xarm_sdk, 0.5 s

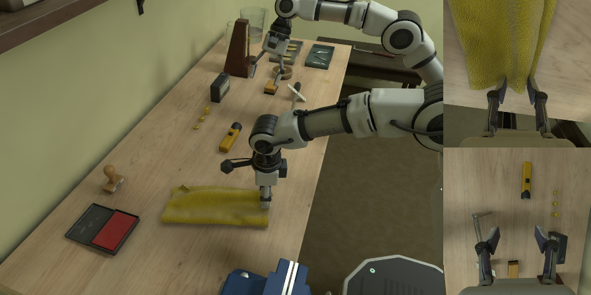R 697 -176 158, 17 34 -93, 98 7 21, 67. L 583 178 27, 0 -12 -99, 32 -94 11, 40. Camera 460 754 687, 29 -70 -65, -93 -37 -2
right.set_servo_cartesian([696.7, -176.0, 157.7, 167.4, -18.5, 98.2])
right.set_gripper_position(594)
left.set_servo_cartesian([582.9, 177.6, 27.2, 173.7, 2.4, 18.6])
left.set_gripper_position(356)

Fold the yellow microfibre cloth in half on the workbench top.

right.set_servo_cartesian([696.7, -176.2, 157.6, 167.3, -18.5, 98.2])
left.set_servo_cartesian([582.7, 178.1, 27.4, 173.4, 2.1, 18.6])
left.set_gripper_position(181)
